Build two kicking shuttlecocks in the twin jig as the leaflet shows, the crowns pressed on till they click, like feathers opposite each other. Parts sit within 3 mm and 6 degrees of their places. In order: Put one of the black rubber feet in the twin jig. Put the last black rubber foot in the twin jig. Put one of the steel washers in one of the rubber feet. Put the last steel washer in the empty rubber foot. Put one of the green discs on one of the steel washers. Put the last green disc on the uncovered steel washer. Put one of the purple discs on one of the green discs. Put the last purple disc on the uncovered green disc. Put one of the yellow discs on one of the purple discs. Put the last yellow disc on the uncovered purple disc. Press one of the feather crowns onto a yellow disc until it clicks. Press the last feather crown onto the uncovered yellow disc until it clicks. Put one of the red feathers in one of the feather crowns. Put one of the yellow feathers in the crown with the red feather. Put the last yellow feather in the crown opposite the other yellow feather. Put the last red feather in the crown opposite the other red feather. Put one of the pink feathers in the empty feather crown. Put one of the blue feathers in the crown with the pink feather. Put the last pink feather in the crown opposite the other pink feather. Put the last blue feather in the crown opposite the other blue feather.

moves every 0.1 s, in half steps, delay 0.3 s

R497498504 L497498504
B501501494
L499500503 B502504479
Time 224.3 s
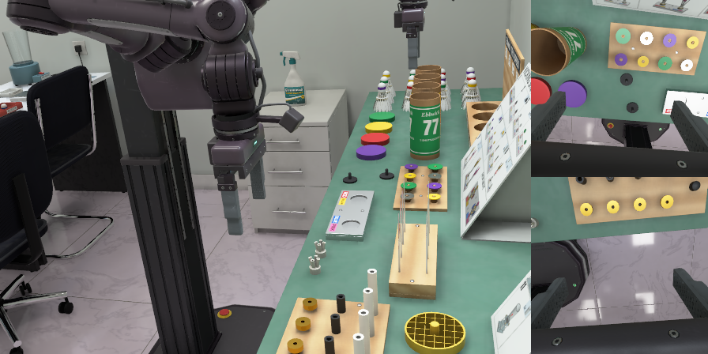C523 R483598452500600500472500404110e415513475 L583581602500600500472500404110e539505661

B503507463
B504509456
B504508462
L498498504 B502505477
R500498503
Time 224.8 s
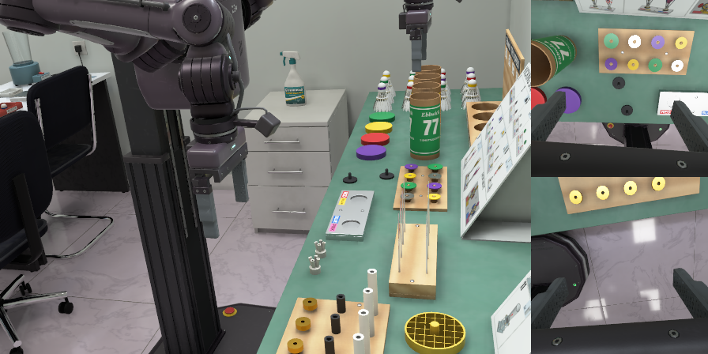C523 R473598451500600500465500406110e409513479 L585581592500600500465500406110e544505656

hold
hold
hold
hold
hold
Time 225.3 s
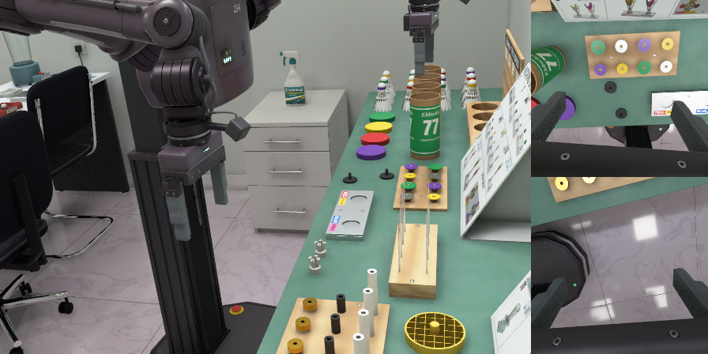C523 R466598451500600500460500409110e401513484 L585581586500600500459500409110e549505650

L490522510500512500460e498496504
L479548515500524500460e497494512
L471572521500534500460e502508520
L467588526500540500500e510526525
L465596527498544501460e513534525
L466594524497544500460e513534518
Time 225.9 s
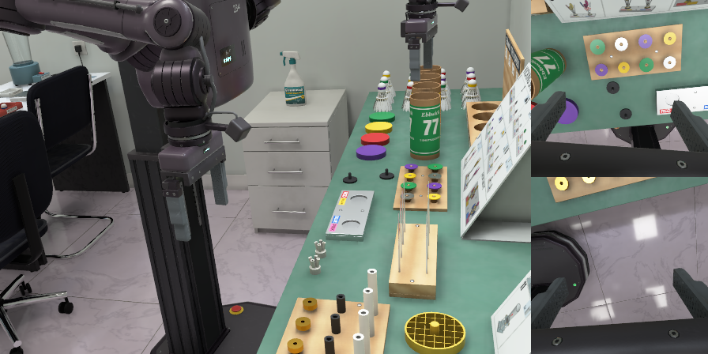C523 R466598450500600500460500409110e402512483 L583586587500600501451500413110e549504652

L464592526499544498460e516544516
L465592527500544500471e519554516
L467592526498544501500e517552513
L467592526498544501500e514552510
L469584525500542500500e513558511
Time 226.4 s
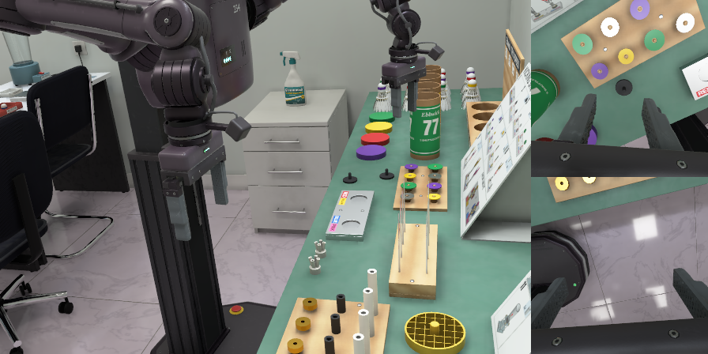C523 R466598451500600500460500409110e402513483 L574612594500600500420500440040e552513659

L471572521499536498500e509552506
L482558513499520498500e507538500
L491546504e507536493
L496530501e505530497
L498514501e502520503
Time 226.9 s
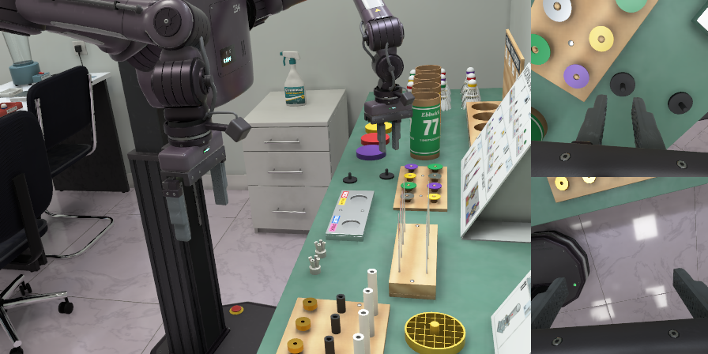C523 R466598451500600500460500409110e402513483 L565637600500600500403500477026e556528662

hold
hold
L500500503
hold
hold
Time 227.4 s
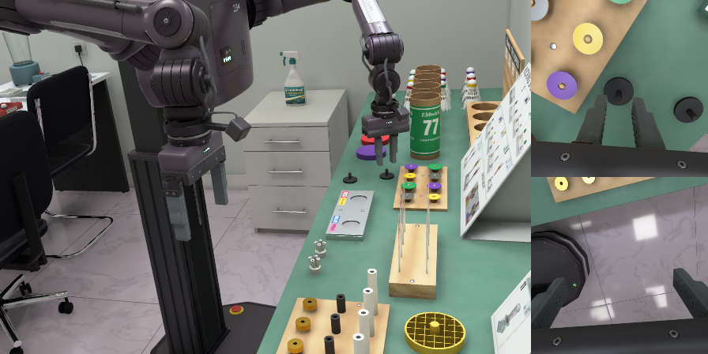C523 R466598450500600500460500409110e402512483 L564644600500600500402500479026e557535662

L500498503
hold
L499496506
hold
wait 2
L500516503
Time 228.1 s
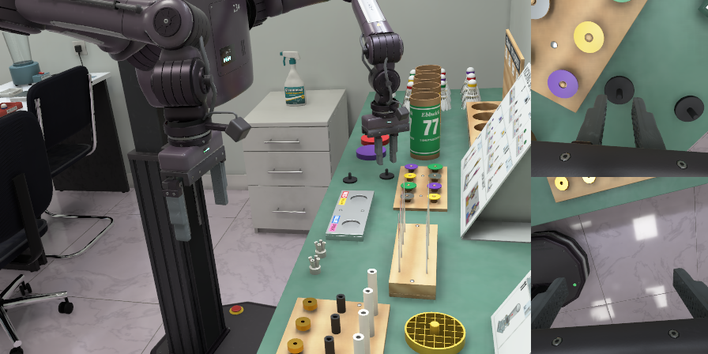C523 R466598451500600500460500409110e402512483 L564644600500600500402500479026e557534663

L500530503e503530493
L500532503e502534496
L497524502e502524496
L498514501e502514499
L498508501
L498504501
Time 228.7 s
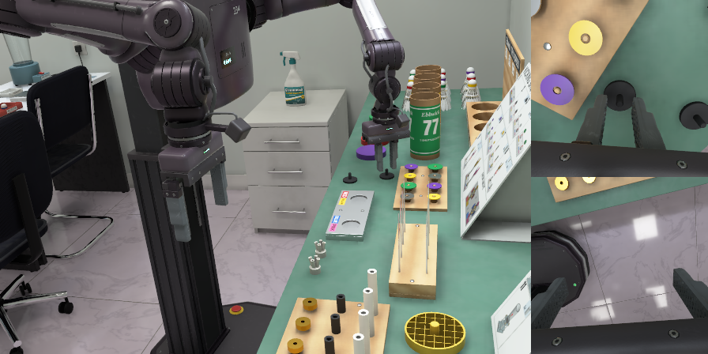C523 R466599451500600501460500409110e402513483 L564649601500600500402500479026e557539662

hold
hold
L500500503500500500474
hold
hold
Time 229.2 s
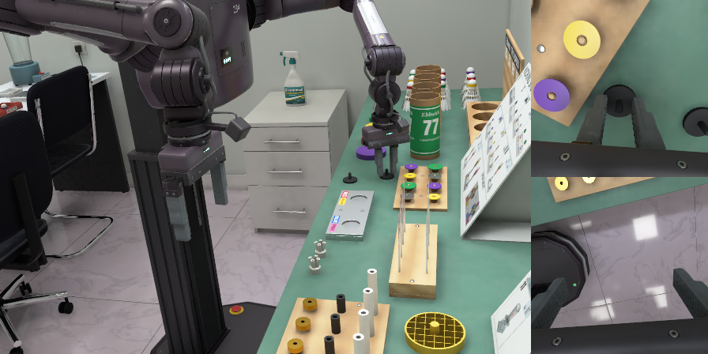C523 R466598451500600500460500409110e402513483 L564652600500600500402500479026e557541662

hold
hold
hold
L498494501
L497472500
L494452495
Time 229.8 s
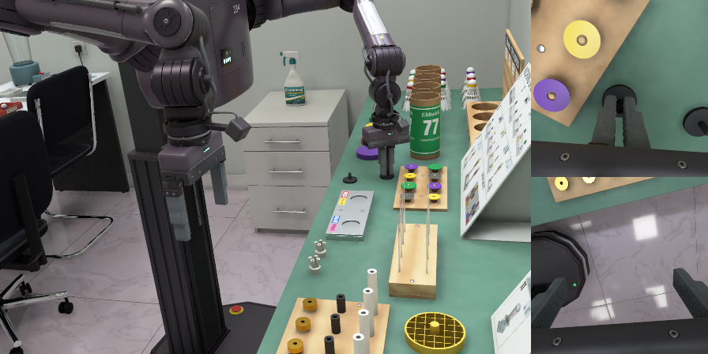C523 R466598451500600500460500409110e402513483 L564652600500600500402500479007e557541662

L477452472500496500500
L460462445500494500500
L449476426500492500500e512492430
L443488417501492502500
L444494415500492500500
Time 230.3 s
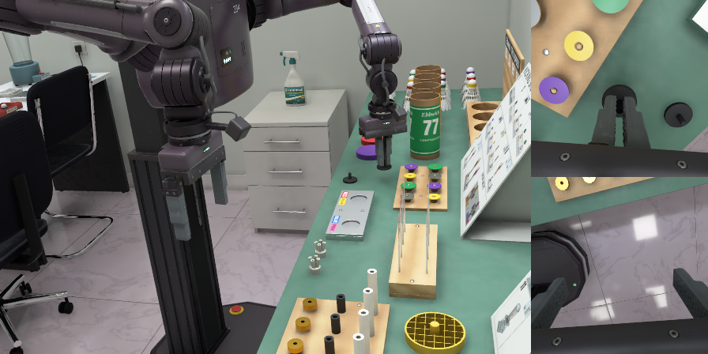C523 R466598451500600500460500409110e402513483 L561643595500600500403500477007e557538662

L446498418498490501500
L447500422498490501500
L451504432500492500500e489512419
L470520458499496498500
L489534488
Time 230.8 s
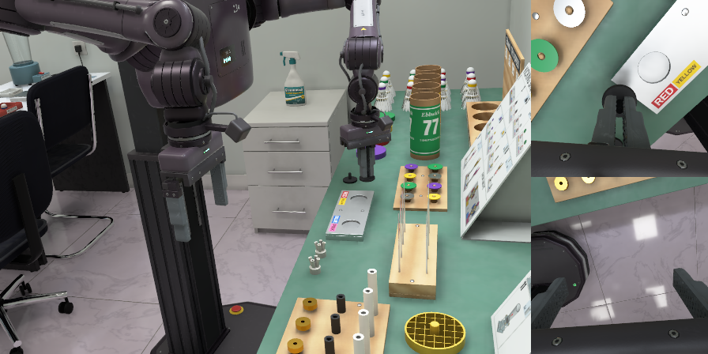C523 R466599450500600500460500409110e402513483 L546640572499600500405500469007e559539640

L498528504
L501512504
hold
L498500501
hold
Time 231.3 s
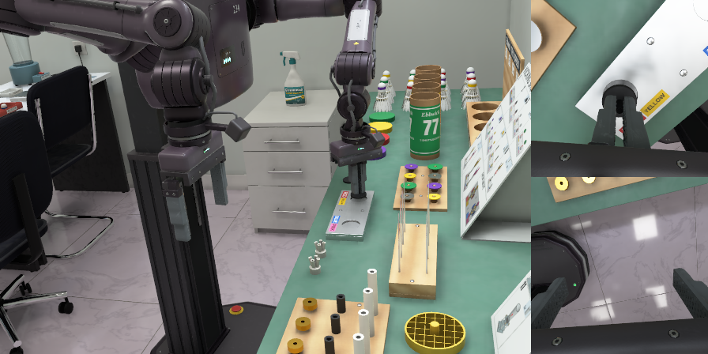C523 R466598451500600500460500409110e402513483 L541646564500600500406500466007e557544629

hold
hold
L498500501
L497500500
L496502498
L497504500
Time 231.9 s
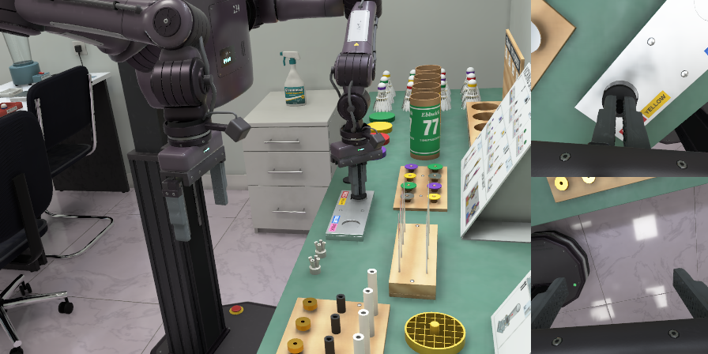C523 R466598450500600500460500409110e402513483 L541647564500600500406500466007e557544629

L498506501
L500506503
hold
hold
hold
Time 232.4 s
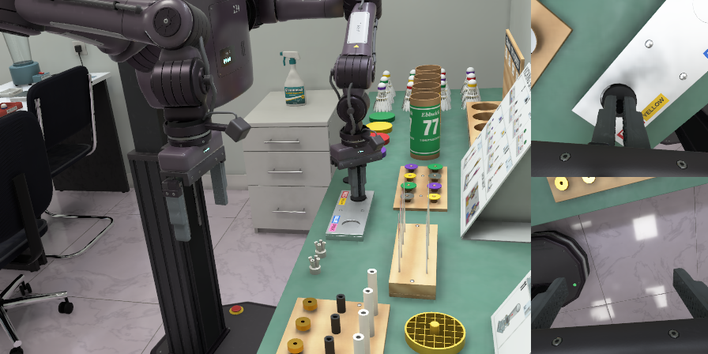C523 R466598450500600500460500409110e402513483 L540648563500600500406500466007e557545628

L498500504
L499496506
L500494507
hold
L498502501
L498506501
L498506504
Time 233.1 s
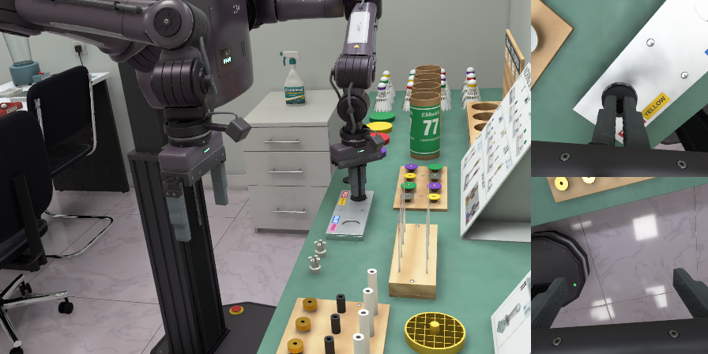C523 R466598450500600500460500409110e402513483 L541647564500600500406500466007e557545628

L498506504
hold
L500498503
hold
hold
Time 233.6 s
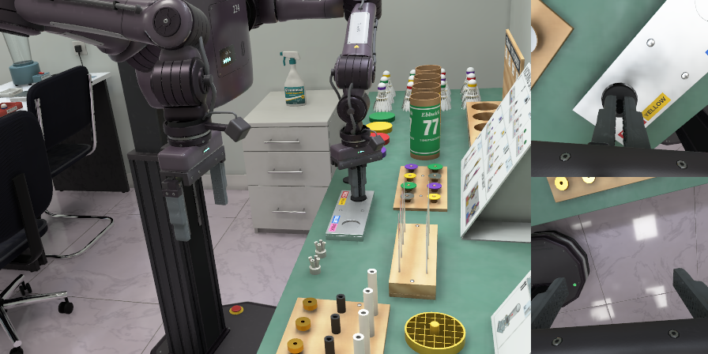C523 R466598450500600500460500409110e402513483 L541648564500600500406500466007e557545628

hold
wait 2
L498498504
L498494504
L498492504
L500498503
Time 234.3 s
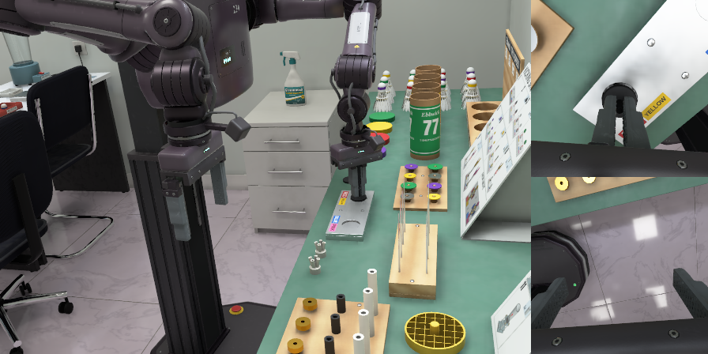C523 R466598451500600500460500409110e402513483 L541648564500600500406500466007e557545628

L500504503
L498506501
L498506501
hold
L500498503500500500500
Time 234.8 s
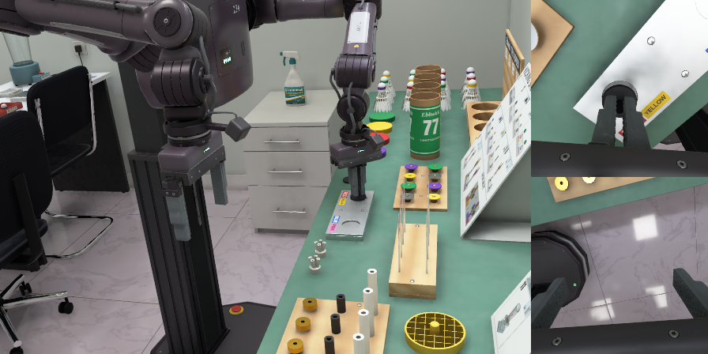C523 R466598451500600500460500409110e402513483 L540648564500600500406500466007e557545629

hold
L498500501
hold
hold
hold
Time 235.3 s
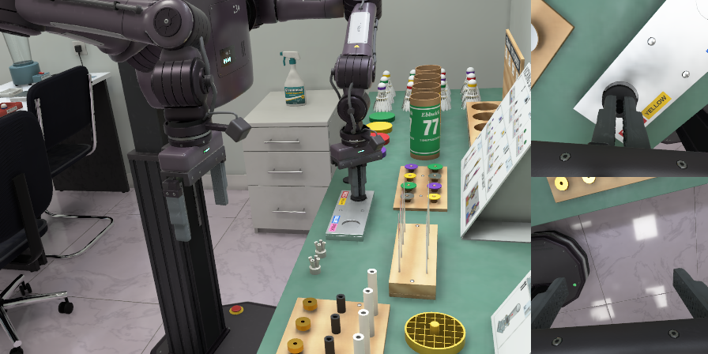C523 R466598450500600500460500409110e402513483 L541648564500600500406500466007e557545628

hold
L500496503
L498492504
L500494503
L500502500
L498506501
L498508501
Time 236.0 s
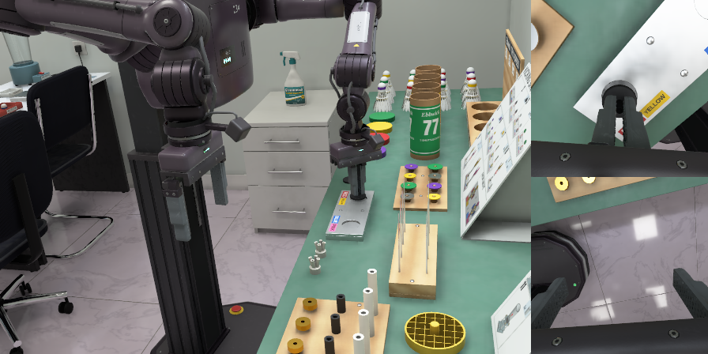C523 R466598450500600500460500409110e402513483 L540647564500600500406500466007e557545628

L500506503
L500498503
hold
hold
hold
